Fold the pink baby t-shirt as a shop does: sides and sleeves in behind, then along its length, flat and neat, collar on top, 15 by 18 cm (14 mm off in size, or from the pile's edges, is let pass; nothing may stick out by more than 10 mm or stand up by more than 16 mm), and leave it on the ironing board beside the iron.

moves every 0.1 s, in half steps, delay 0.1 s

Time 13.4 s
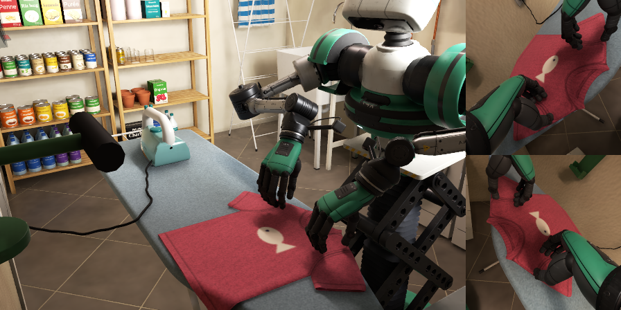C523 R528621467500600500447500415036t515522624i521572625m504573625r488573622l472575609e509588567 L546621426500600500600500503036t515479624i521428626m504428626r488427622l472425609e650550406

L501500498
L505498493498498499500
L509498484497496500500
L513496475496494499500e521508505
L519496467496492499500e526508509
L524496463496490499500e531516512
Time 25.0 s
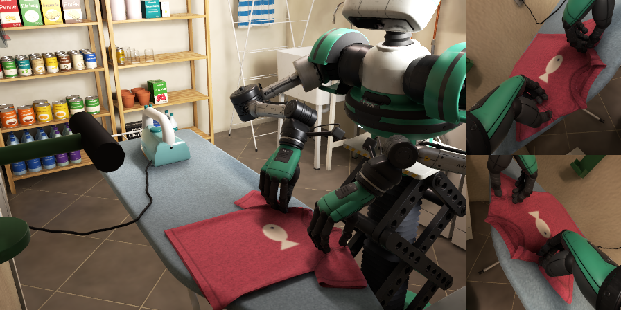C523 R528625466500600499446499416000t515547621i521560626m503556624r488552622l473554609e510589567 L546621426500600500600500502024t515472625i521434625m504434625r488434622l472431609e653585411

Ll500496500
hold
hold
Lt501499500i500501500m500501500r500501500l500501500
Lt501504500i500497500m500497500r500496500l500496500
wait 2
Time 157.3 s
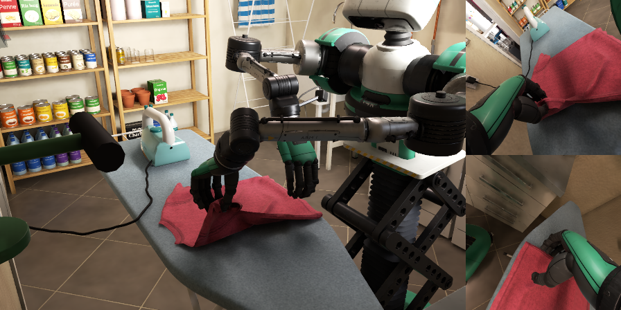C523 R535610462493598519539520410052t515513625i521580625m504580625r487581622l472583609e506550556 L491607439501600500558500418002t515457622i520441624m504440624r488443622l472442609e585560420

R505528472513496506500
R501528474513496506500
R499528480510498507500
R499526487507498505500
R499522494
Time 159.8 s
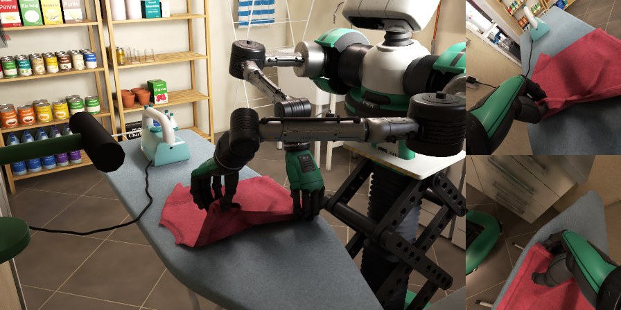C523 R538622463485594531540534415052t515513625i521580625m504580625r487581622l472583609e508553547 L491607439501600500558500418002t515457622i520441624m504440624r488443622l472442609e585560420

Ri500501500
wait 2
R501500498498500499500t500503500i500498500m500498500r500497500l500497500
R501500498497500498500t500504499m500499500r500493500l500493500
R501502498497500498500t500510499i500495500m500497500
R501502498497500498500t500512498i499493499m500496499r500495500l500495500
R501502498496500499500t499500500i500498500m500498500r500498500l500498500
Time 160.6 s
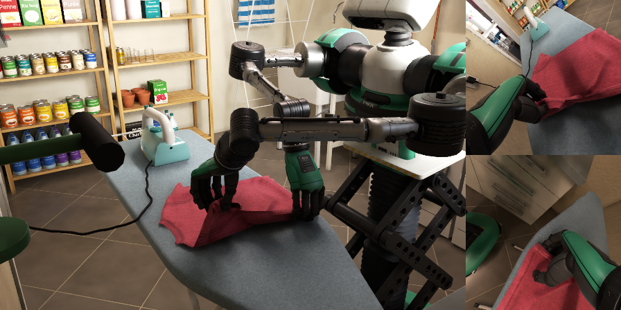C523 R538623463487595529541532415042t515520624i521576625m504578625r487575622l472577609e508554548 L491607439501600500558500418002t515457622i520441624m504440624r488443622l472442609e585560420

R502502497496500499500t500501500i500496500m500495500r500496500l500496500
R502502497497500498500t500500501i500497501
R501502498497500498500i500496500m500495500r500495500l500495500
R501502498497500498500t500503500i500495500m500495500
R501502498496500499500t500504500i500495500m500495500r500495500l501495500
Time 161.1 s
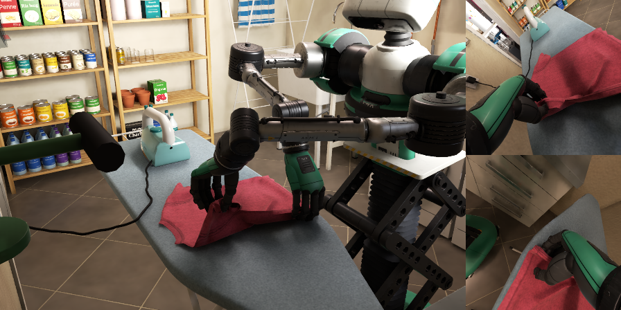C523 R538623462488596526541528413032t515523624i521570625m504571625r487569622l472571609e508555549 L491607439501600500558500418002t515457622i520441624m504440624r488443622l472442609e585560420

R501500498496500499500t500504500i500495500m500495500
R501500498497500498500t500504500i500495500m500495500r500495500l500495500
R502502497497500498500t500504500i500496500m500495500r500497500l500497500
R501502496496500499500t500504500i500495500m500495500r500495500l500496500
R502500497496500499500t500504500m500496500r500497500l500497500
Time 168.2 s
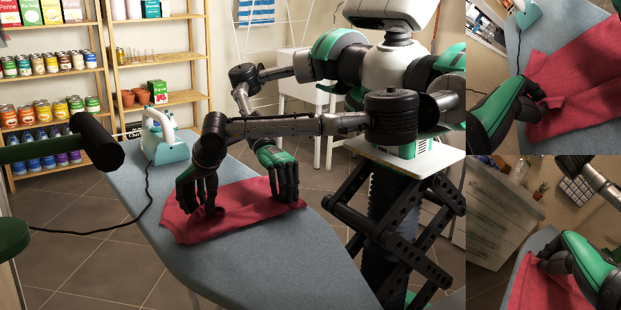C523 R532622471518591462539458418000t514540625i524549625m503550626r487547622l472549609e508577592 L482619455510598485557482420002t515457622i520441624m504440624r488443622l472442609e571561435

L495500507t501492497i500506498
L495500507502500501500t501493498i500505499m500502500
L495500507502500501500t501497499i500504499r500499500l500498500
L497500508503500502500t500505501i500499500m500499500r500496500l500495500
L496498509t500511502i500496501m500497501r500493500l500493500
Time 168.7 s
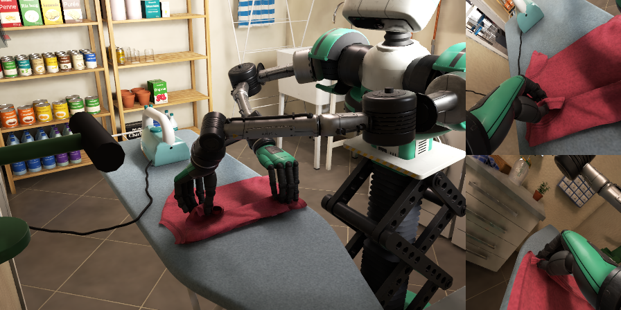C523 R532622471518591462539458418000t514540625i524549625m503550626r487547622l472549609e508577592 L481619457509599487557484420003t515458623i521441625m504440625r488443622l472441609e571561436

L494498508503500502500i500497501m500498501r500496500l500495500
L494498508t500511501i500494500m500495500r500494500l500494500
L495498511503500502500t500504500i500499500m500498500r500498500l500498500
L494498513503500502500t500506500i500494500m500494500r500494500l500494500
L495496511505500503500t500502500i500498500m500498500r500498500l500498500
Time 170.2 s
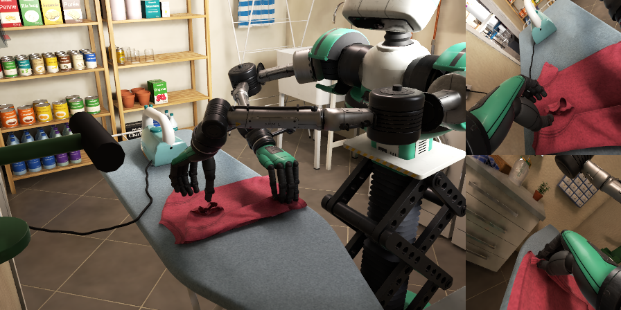C523 R532622471518591462539458418000t513540625i524549625m503550626r487547622l472549609e508577592 L478610462503600496563495423041t515481624i521425625m504425625r488424622l473422609e572560434

L511474488503490502500
L513472482503490502500e523480475
L516472477502488501500
L520472472502488501500
L524472470503488502500
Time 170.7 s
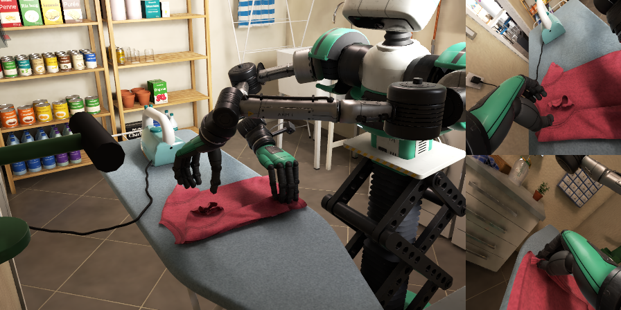C523 R532622471518591462539458418000t513540625i524549625m503550626r487547622l472549609e508577592 L482603457501600498571498430041t515481624i521425625m504425625r488424622l473422609e578555427

L522474469503488502500
L514482480502492501500
hold
hold
hold
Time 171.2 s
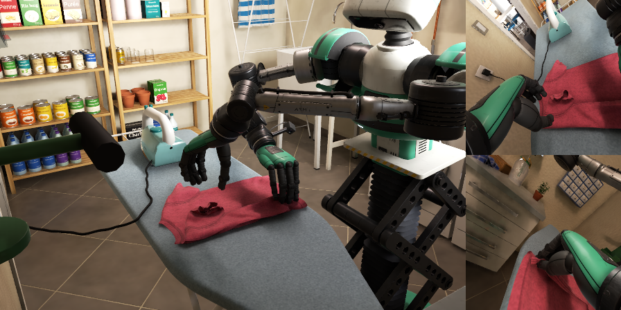C523 R532622471518591462539458418000t513540625i524549625m503550626r487547622l472549609e508577592 L485599452500600500576500435041t515481624i521425625m504425625r488424622l473422609e584553421

R499500504508500503500 L503500495
R498502506515500506500t503519493i496491496m501494497r500501500l500501500 L507498490
R499502504519500508500t502506497i497501499m501502498r500508500l500506500 L508498489
R499502504519500508500t502503499i498502500m501501499r500505500l500505500 L510498490500498500500
R498500506519500508500t502495500i500510501m501507499r500508500l500510500 L511498488
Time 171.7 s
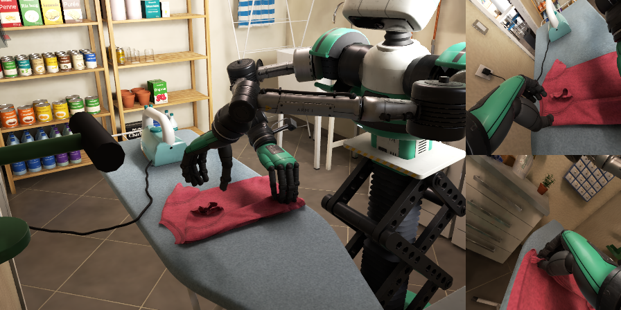C523 R532623473514595472541468414000t513541624i521552626m503552626r487551622l472552609e507573590 L486599451500600500576500435041t515481624i521425625m504425625r488424622l473422609e585553420

R497500508519500508500t503497500i500504499m501503499r500503500l500504500 L511498488
R497498505517500510500t502492500i499508499m501508500r500508500l500506500 L511498488
R498498503517500510500t500498500i500501499m500502500r500503500l501502500e492470477 L514498488500498500500
R498496503519500508500t499494500i500505500m500506500r500507500l500507500 L514498488
R499496504519500508500t499497500i500502500m500503500r500503500l500504500 L513498485
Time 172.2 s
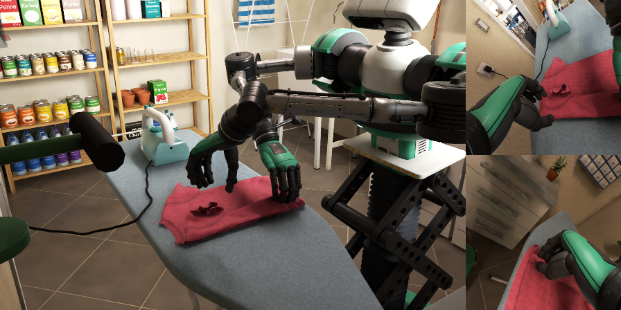C523 R531623475506599488543487411010t515535624i521560625m504559625r487559622l472561609e505567585 L490598447500600500577500436041t515481624i521425625m504425625r488424622l473422609e589553418

R498496506517500507500t500492500i500508500m500508500r500508500l500508500 L513498485e513492492
R498498506514500508500t500498500i500502500m500502500r500502500l500502500 L515498486500498500500
R497496505513500506500t500494500i500506500m500506500r500507500l500506500 L515496486
R498496506511500505500t500498500i500502500m500502500r500502500l500502500 L515498486500498500500
R498494506511500505500t500492500i500507500m500507500r500508500l500508500 L514498483
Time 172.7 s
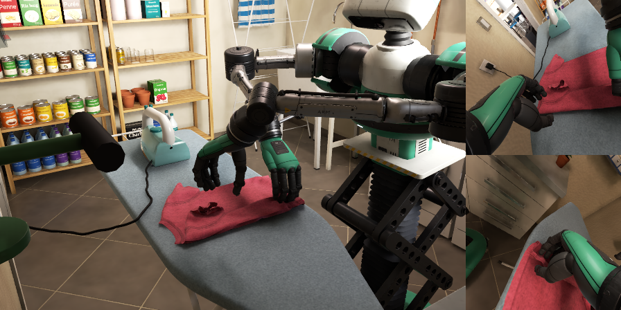C523 R530622477499600502543502410025t515527624i521567625m504567625r487567622l472569610e504561579 L493598443500600500578500437041t515481624i521425625m504425625r488424622l473422609e593552415

R498494506509500504500t500498500i500502500m500502500r500502500l500502500 L516498484501498498500
R499494504508500503500t500493500i500506500m500506500r500506500l500506500 L517498483
R499492504506500502500t500498500i500502500m500502500r500502500l500502500 L517498483500498500500
R498490503505500503500t500495500i500505500m500505500r500505500l500505500 L519498484500496500500
R497486500503500502500t500498500i500502500m500502500r500502500l500502500 L520498482
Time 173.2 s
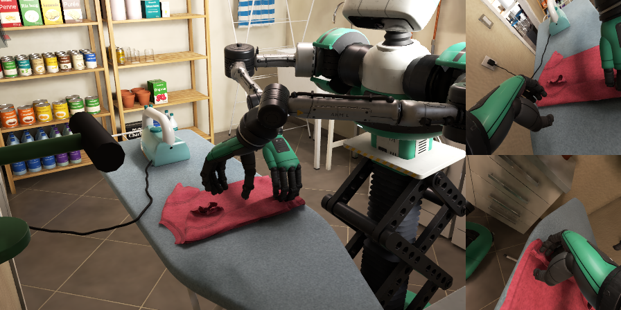C523 R529621478496599509543510410037t515521624i521573625m504573625r487574622l472576610e504559577 L498598439500600500579500438041t515481624i521425625m504425625r488424622l473422609e598553412

R497480500504502501500t500497500i500503500m500503500r500503500l500503500 L521496481500498500500
R496476499503504500500t500498500 L521498481500498500500
R494474498502506501500t500498500i500502500 L521498481500496500500
R494474498502506501500t501498500m500501500r500501500l501502500 L523498482498496499500
R494474498502506501500m500501500 L522496479498496499500
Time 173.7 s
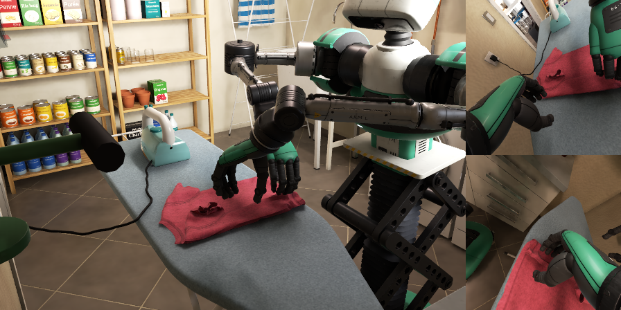C523 R528615478495599512539513409044t514517624i521577625m504577625r487577622l472579610e504556577 L503597434500600500581500441041t515481624i521425625m504425625r488424622l473422609e604553409

R494474498502506501500t500498500i500501500m500502500r500502500 L523498477500496500500e529492491
R492476497500506500500m500501500 L526498477500496500500e529492491
R491478496500508500500i500502500m500501500l500501500 L528498478500496500500
R488478496500510500500t500499500 L526498477500494500500
R486478495500510500500t500499500m500501500r500501500e501484498 L526498477501494498500
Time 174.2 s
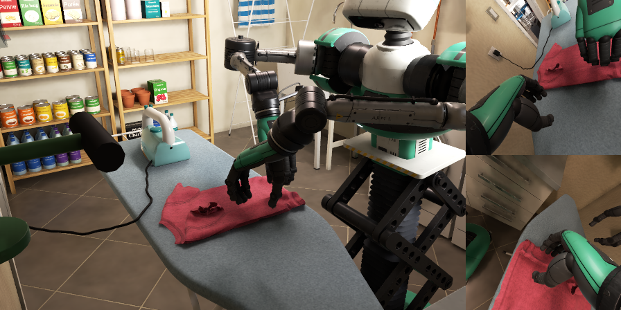C523 R525609477496599513533514407048t515515624i521578625m504578625r487579622l473581610e504553576 L510597427500600500583500444041t515481624i521425625m504425625r488424622l473422609e611552407

R483478493500512500500t500499500m500501500e501484498 L527498475501494498500
R483480490500512500500t500498500i500501500m500502500r500502500l500501500e501486498 L529498476500496500500
R483478490500514500500 L530496475500496500500
R484482491500514500500t500499500 L529498476500496500500
R489488495 L518500486500496500500
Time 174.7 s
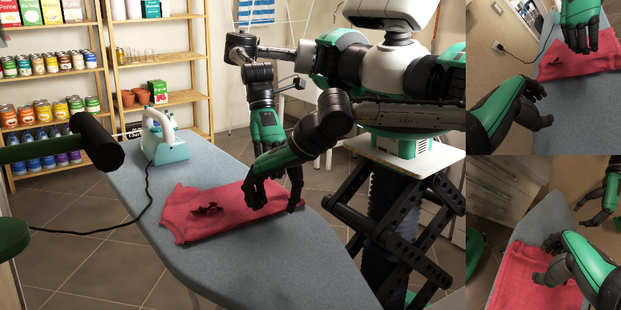C523 R521603475498599513522514403052t515513625i521580625m504580625r487581622l473582610e504549576 L518596421500600500586500448041t515481624i521425625m504425625r488424622l473422609e620553405

hold
L500500500
hold
R498500503m500499500r500499500 L498498503500502500500t500499500r500501500l500501500
R484498516497500500500 L487500515500506500500i500501500m500501500
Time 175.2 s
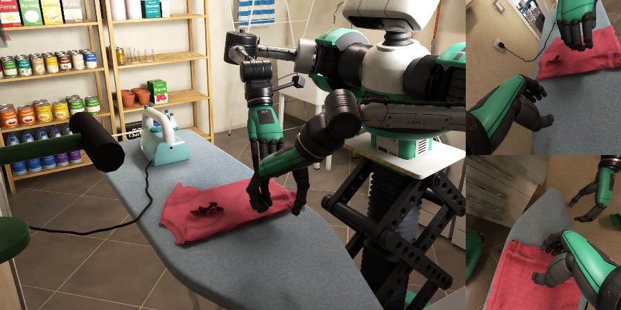C523 R520602475498599513520514403052t515513625i521580625m504581625r487581622l473583610e504549576 L519596420500600500586500449041t515481624i521425625m504425625r488424622l473422609e622553404

R470496528496498499500t500501500 L472504529500512500500t500498500i500503500m500503500r500503500l500502500
R463496535494496498500 L465506536502514501500t500496500m500501500l500502500
R462496537494496498500l500499500 L465508536502514501500t500498500m500502500r500503500
R464496533494496498500i500499500 L468508534502512501500t500497500i500502500l500502500
R465496532494496498500i500500501r500499500 L470508532500512503500t501492498i500505499m500503499r500502500l500503500e463498511
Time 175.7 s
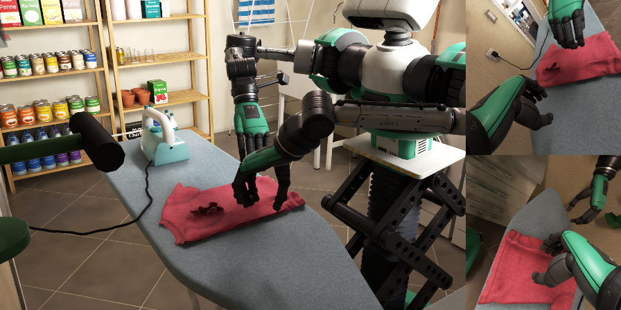C523 R511602482499600509523509403051t515514625i521580625m504580625r487580622l473582610e505552584 L511598427500600501580501440035t515478624i521428625m504427625r488428622l473425609e614554406

R464496531496496499500t500501500i500499500m500499500 L471510531500514503500t500499500i500501500m500501500
R464498531496496499500 L471508531502512501500t500495499i500503499m500502499r500502500l500503500
R468496528496496499500t500506500i500497500m500499500 L472510529502512501500t499502501i500501500m500501500
R468496528496496499500t500501500i500499500l500499500e507504525 L473510527500512503500t500499500i500501500r500503500l500502500
R469498527496498499500e507502522 L474510526500510503500t500494499i500503500m500502500
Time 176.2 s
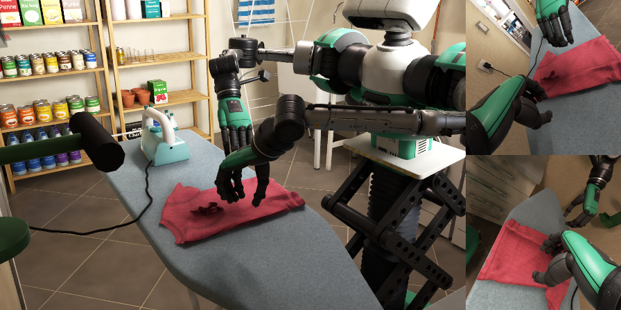C523 R502601490499600503527504404046t515517625i521578625m504579625r487579622l473581610e506555593 L503601435499600502572502431028t515474624i521432625m504430625r488430622l472429609e604555409

R468498524496498499500m500499500r500499500e506502516 L476512527500510500500t500498501i500503501m500504501r500503500l500503500
R469496522497496500500 L476514527500510500500t500501500i500499500m500499500l500502500
R469496522 L474514526500510503500t500496500i500502500m500501500r500503500l500503500
R472500522498498499500 L477518525500510503500t500499500m500503500
R473496520 L477518525502512501500t500499500i500501500m500501500r500503500l500503500
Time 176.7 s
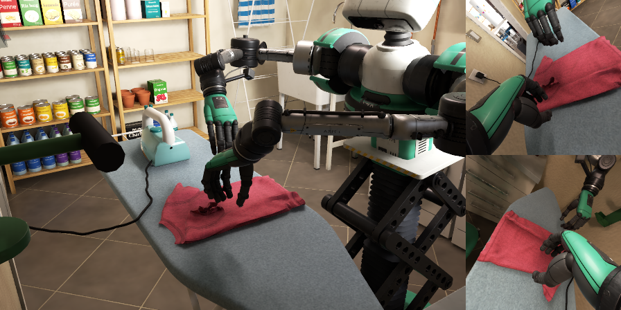C523 R493600496500600501529501404047t515516625i521578625m504578625r487579622l473581610e508556599 L496604443498600503565503425022t515469624i521434625m504432625r488435622l472432609e595558413

R473496518500498500500 L475518524502512501500t501493498i500504499m500503499
R473498518t500501500r500499500 L475520524500510500500t500498500i500504500m500504500r500503500l500503500
R474500516l500499500 L478520524500508500500
R476498517 L479520522502508501500t499501502i500502501m500504501r500502500l500503500e472506522
R476496517500498500500 L482520519500508503500t500501500i501500500m499500500
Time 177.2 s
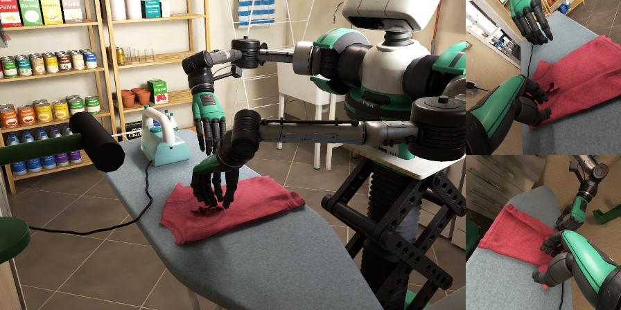C523 R486600501500600500530500405047t515516625i521578625m504578625r487578622l473580610e509557600 L490610449498600504558504419014t515467624i521439625m504437625r488439622l472436609e586561419

R474496516t500501500 L486520517499506502500t500493498i500504499m500502499r500501500
R475498514500498500500i500499500m500499500 L489520512500506500500t500498500i500501500m500501500
R478498514 L493516507t500494498i499504499m500503499
R478498514 L495516507500502500500t501489497i500506498m500504499
R478498514502498501500t500501500r500499500 L498516503t500501500i500499500m500499500
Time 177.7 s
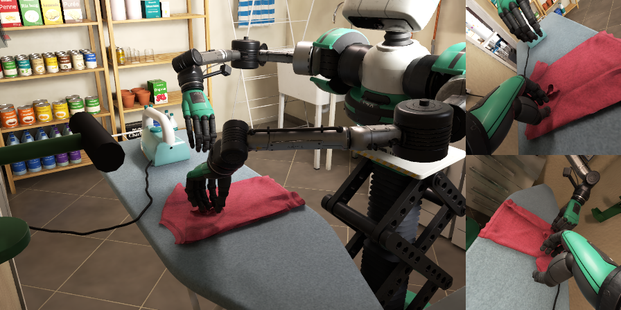C523 R479599505500600500532500405045t515517625i521577625m504577625r487578622l473580610e509557601 L487615453498600504553505416005t515462623i521442624m504440625r488440622l472438609e581564424

R476498513t500500499 L498514503500502500500t500499500i500500501m500500501
R477498511t500500499 L498512503t499508503i500496502m500499501
R480498511t500499500 L499512502
R480498511t500500501 L499514502
R480498508i500499500l500499500e500494497 L500514503500502500500t500502500
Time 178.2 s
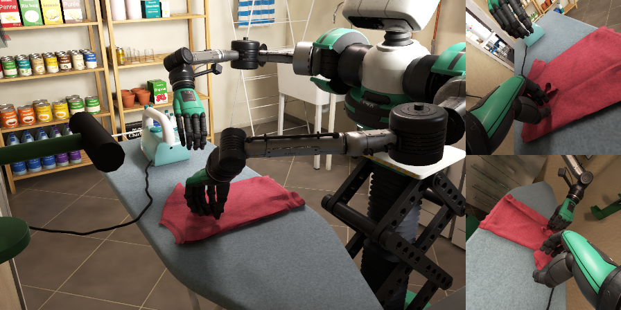C523 R473599508500600500532500405045t515517624i521577625m504577625r487577622l473580610e509558600 L486619453498600504553505415009t515465624i521441626m504440625r488440622l472438609e580566425

R480498508500498500500e497492493 L500512503
R481498506 L500510500
R484498506 L500510500
R490498503
hold
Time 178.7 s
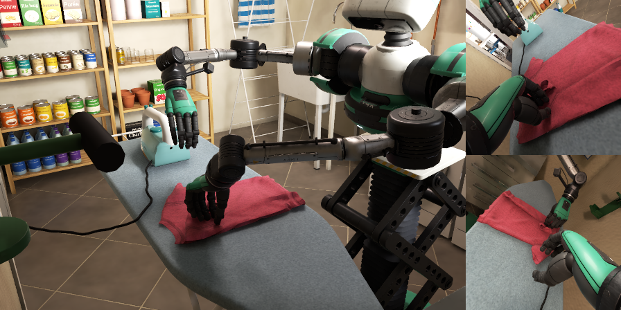C523 R468599510500600500533500406044t515517625i521576625m504577625r487577622l472579610e508557598 L486622454498600504552505415010t515466624i521440626m504440625r488440622l472438609e579568426

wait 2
L500500500
L500502500500500503500
hold
L500502500
L500504500
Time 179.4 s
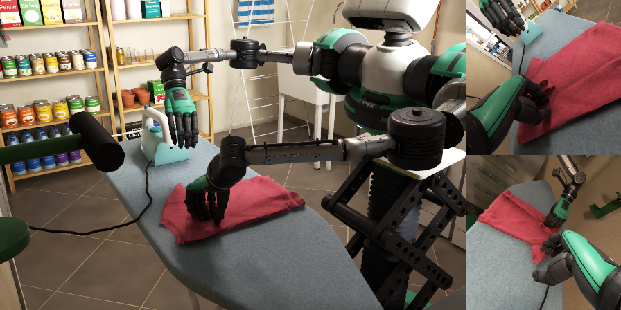C523 R468599510500600500533500406044t515517625i521576625m504577625r487577622l472579610e508557598 L486622454497600504552505415010t515466624i521441626m504440625r488440622l472438609e580568426

hold
L500502503t500503500i500497499m500497500r500498500l500498500
L499500504
L498502503t500506500i500494499m500495500r500496500l500496500
L497502505t501506500i500496500
L498502506t500508501i500496501m500495501r500495500l500495500
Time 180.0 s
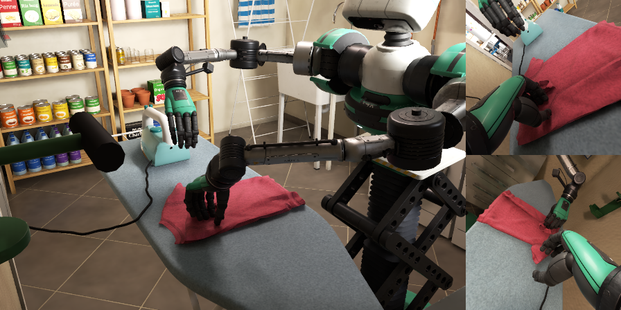C523 R468599510500600500533500406044t515517625i521576625m504577625r487577622l472579610e508557598 L485623454497600504552505415018t515469624i521436624m504437625r488437622l472435609e579568426

L498502506t500507501m500496501
L497502505t500509500i500496500m500493500r500495500l500495500
L498502503t501508500i500497500
L498502503t501509500i500495500m500493500r500496500l500496500
L498502503m500495500
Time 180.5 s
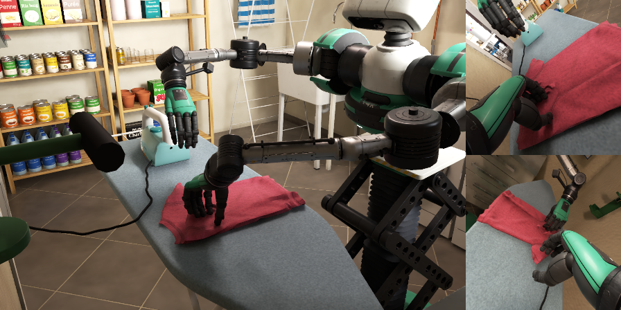C523 R468599510500600500533500406044t515517625i521576625m504577625r487577622l472579610e508557598 L484623456497600504552505415032t515477624i521431625m504429625r488430622l472428609e579568427

L498502503t501509500i500495500m500493500r500496500l500495500
L498502503
L499502504t501510500i500495500m500493500r500495500l501495500
L499502504t500508501m500499500
L498502503t500509500i500493500m500499500r500495500l500496500
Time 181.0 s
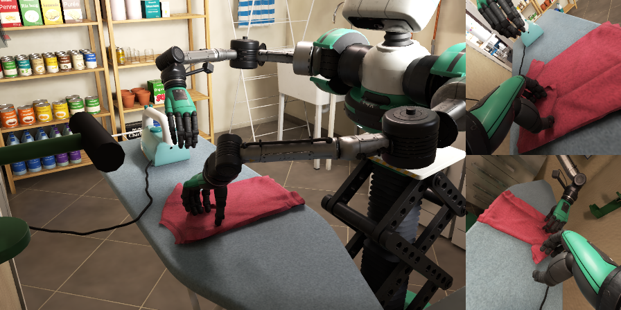C523 R468599510500600500533500406044t515517625i521576625m504577625r487577622l472579610e508557598 L484623457497600504552505415047t515485624i521425625m504420625r488424622l472422609e578568428

L498500503t500508500m500501500
L498502503t500509500i500492500m500498500r500495500l500496500
L498502503i500497500
L498502503t501508500i500497500m500495500r500496500l500496500
L498502503l500497500
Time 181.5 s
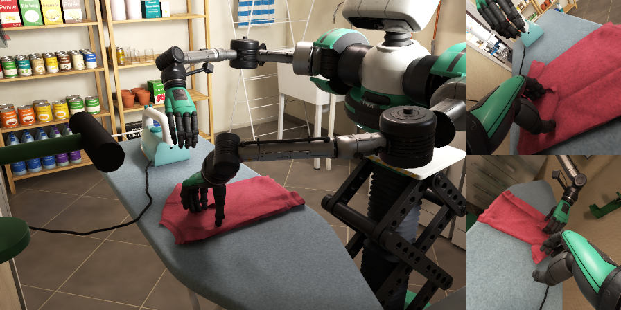C523 R468599510500600500533500406044t515517625i521576625m504577625r487577622l472579610e508557598 L483622458497600504552505415059t515492624i521417625m504419625r488418622l472416609e577568429

L498502503t500508500i500497500m500494500r500496500l501498500
L498502503t500506500m500495500l501498500
L498502503t500507500i500496500m500492501r500495500l500495499
L498500503m500493501
L498502503t500508499i500495500m500492500r500495500l500496499
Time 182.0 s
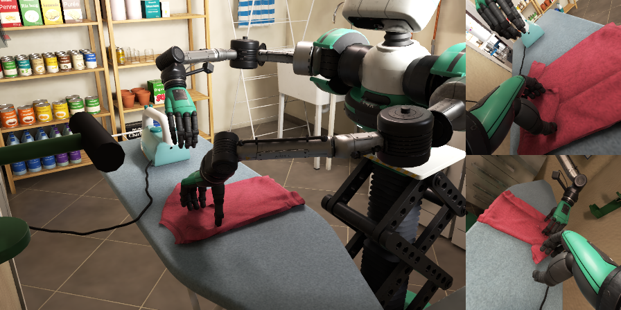C523 R468599510500600500533500406044t515517625i521576625m504577625r487577622l472579610e508557598 L482622460497600504552505415071t515498624i521413625m504412625r488412622l473410609e576568430

L498502503m500493500
L497500505t500507499i500495500m500492499r500495500l500496499
L498500503t500505500m500498500
L498502503t500505500i500496500m500499500r500496500l499495498
L499502504i500497500m500501500l500497499
